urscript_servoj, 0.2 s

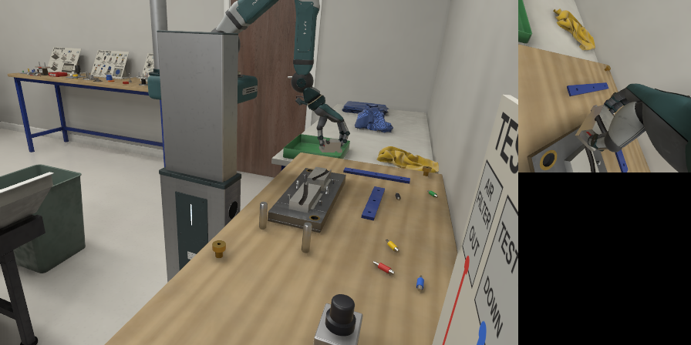R joints 76 38 142 -38 -21, 157 -385 138, -19 -11 -97, 50 -86 0, 50, tips 14 15 124, 21 79 125, 4 80 126. Torso joints 850. Base. Camera -1064 -670 490, 85 39 -36, 43 -90 4
servoj([1.3305, 0.6591, 2.4707, -0.6683, -0.3644])
rq_move(123)
set_thumb([0.014, 0.015, 0.124])
set_index([0.021, 0.079, 0.125])
set_middle([0.004, 0.080, 0.126])
set_torso([0.850])
set_base([0.000, 0.000, 0.0000])

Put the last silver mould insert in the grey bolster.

servoj([1.4436, 0.6637, 2.4873, -0.6900, -0.3743])
rq_move(163)
set_thumb([0.017, 0.052, 0.113])
set_index([0.020, 0.055, 0.120])
set_middle([0.004, 0.065, 0.122])
set_base([0.000, 0.000, -0.0002])
